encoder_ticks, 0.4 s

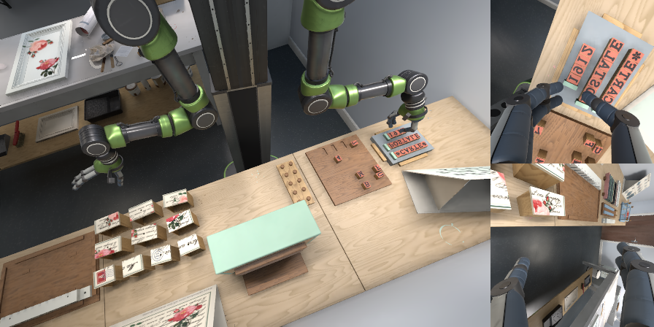R joints 70 -15 125 0 -100 0, 217 -595 1083, 26 -72 -65, 22 -61 76, 126, tips 0 -75 146, 12 74 147, -12 74 147. L joints 89 -2 97 30 -71 116, 129 644 962, -9 8 -99, 86 51 -4, 28, tips 0 23 146, 12 -22 147, -12 -22 147. Torso joints 828. Base. Camera 611 -22 1799, -46 -2 -89, 15 98 -10
2844,1877,3473,2050,906,2049,126,0,-75,146,12,74,147,-12,74,147,3058,2027,3151,2391,1243,3366,28,0,23,146,12,-22,147,-12,-22,147,828,0,0,2048

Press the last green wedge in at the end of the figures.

2844,1877,3472,2050,906,2049,126,0,-75,146,12,74,147,-12,74,147,3051,2024,3257,2383,1182,3262,64,0,44,146,12,-43,147,-12,-43,147,828,0,0,2048
